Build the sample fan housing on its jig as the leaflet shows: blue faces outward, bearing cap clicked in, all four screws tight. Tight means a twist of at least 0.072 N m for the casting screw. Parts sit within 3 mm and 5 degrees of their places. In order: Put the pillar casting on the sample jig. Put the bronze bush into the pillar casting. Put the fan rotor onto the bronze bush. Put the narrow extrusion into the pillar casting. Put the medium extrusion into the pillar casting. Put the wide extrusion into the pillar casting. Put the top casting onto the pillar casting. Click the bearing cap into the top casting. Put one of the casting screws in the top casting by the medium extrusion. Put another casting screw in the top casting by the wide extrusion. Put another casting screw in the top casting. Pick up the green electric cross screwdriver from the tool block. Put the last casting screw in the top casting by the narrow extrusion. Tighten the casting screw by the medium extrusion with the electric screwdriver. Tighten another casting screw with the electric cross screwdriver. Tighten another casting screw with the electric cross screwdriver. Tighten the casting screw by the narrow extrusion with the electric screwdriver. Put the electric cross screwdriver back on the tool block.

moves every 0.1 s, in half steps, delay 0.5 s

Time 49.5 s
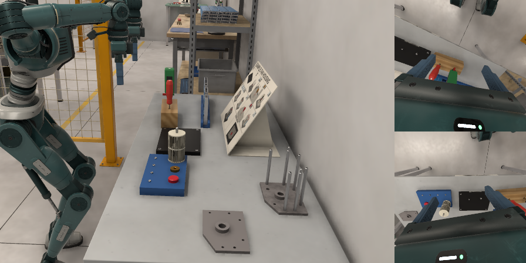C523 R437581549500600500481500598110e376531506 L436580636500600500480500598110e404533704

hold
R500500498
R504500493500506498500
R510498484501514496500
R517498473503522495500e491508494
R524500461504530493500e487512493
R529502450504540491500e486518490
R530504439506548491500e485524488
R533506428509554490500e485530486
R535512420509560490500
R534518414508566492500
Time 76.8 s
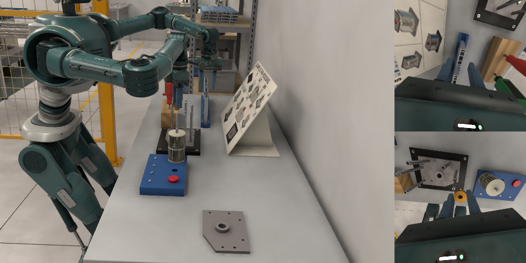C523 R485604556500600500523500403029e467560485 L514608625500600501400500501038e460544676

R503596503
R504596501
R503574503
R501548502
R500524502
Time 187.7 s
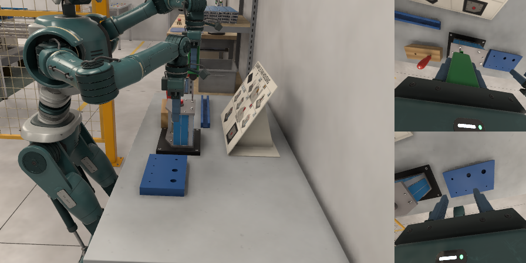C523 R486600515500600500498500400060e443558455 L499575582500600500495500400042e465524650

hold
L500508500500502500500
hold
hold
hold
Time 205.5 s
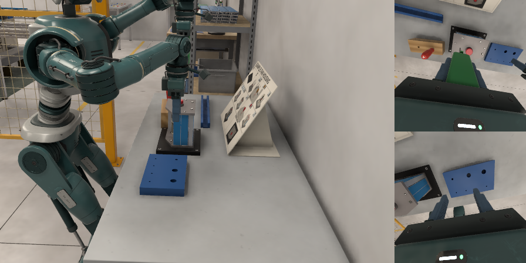C523 R486600515500600500498500400060e443558455 L490568586501600500495500400042e462521656

L464530594500494502500e437536577
L459528589500494500500
L458528584502494500500
L458534574502496500500
L464538561
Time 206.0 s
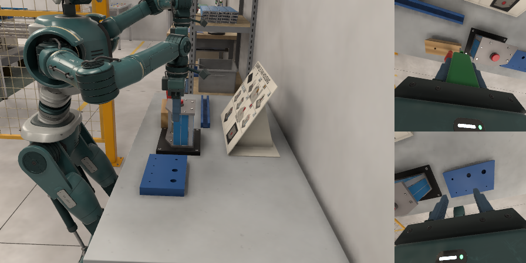C523 R486600515500600500498500400060e443558455 L486577613501600500500500400042e451528680

L478540538500498500500
L490534514
L498520501
hold
hold
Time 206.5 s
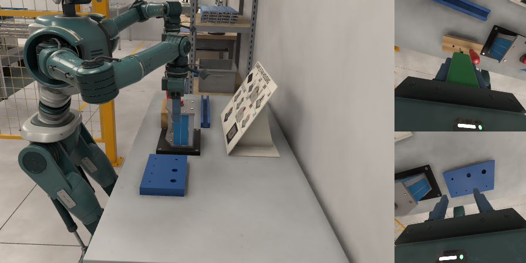C523 R486600515500600500498500400060e443558455 L474587638501600500505500400042e430542700

hold
L505510503
L507524506
L505540503
L502548500
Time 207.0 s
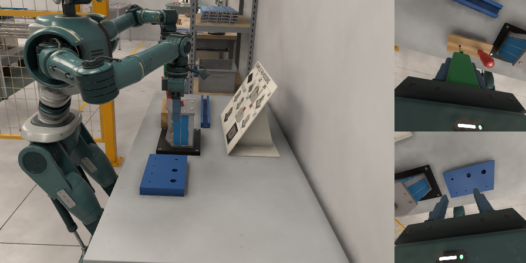C523 R486600515500600500498500400060e443558455 L472593641501600500506500400042e428545702

L500556500
L498558500
L498546501
L498530501e500502500
L500514500
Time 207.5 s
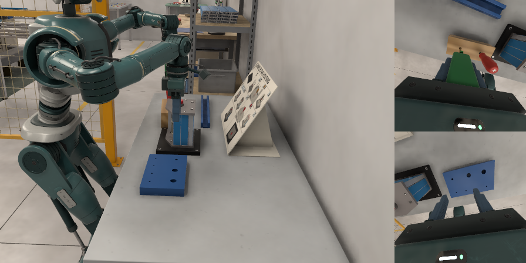C523 R486600515500600500498500400060e443558455 L473601642501600500506500400042e428547702

L500502500
hold
hold
L500500500502500500522
hold
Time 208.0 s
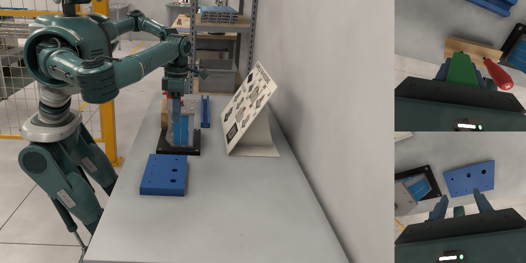C523 R486600515500600500498500400060e443558455 L473612642501600500506500400042e428550703

hold
hold
hold
hold
hold
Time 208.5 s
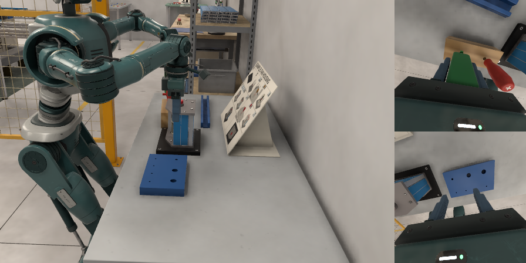C523 R486600515500600500498500400060e443558455 L473612642501600501506501400055e429550702

hold
L500496500
L500480500
L500458502
L500430502
L499408504
L500396502
L500398500e500466492
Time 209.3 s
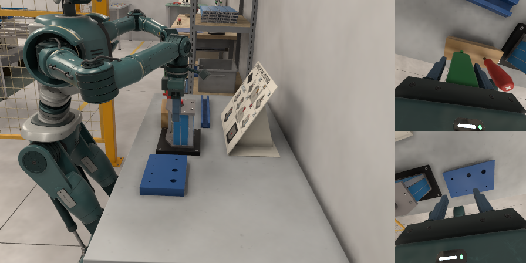C523 R486600515500600500498500400060e443558455 L473612642501600501506501400064e429550702

L500420500e500468492
L500446500
L500472500
hold
hold
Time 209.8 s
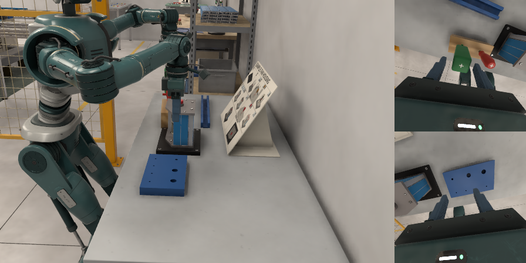C523 R486600515500600500498500400060e443558455 L473590643501600501506501400064e427545702

hold
hold
hold
hold
hold
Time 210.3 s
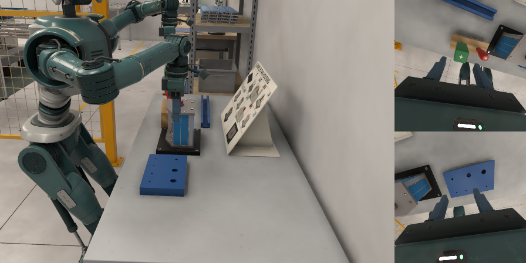C523 R486600515500600500498500400060e443558455 L473580642501600501506501400064e428540701

hold
hold
hold
hold
hold
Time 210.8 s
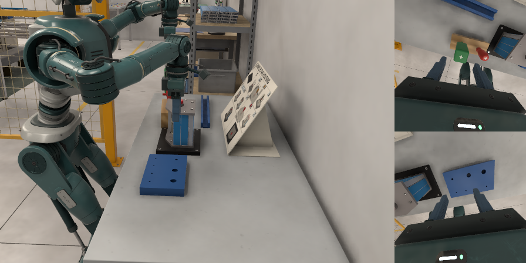C523 R486600515500600500498500400060e443558455 L473580643501600501506501400064e428540701

hold
hold
hold
hold
hold
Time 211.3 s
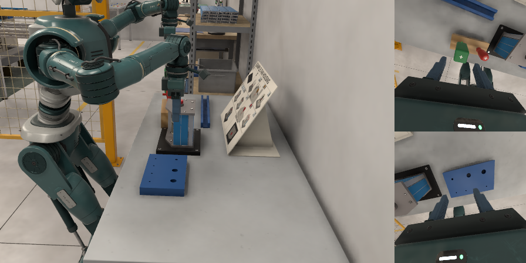C523 R486600515500600500498500400060e443558455 L473580642501600501506501400064e428540701

done
